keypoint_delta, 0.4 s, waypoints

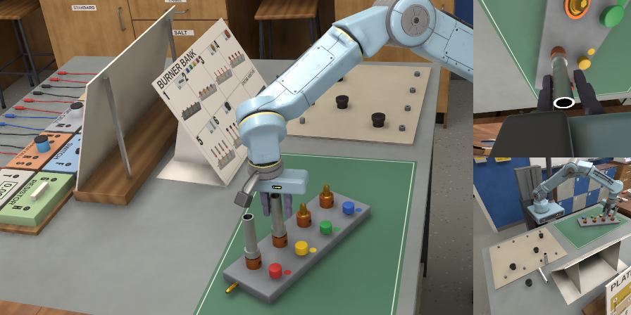R -18 751 1031, 0 100 0, 96 0 -28, 31. Base. Camera 860, -6 52 85, 99 11 0

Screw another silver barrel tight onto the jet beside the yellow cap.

R500501494500499476502500522
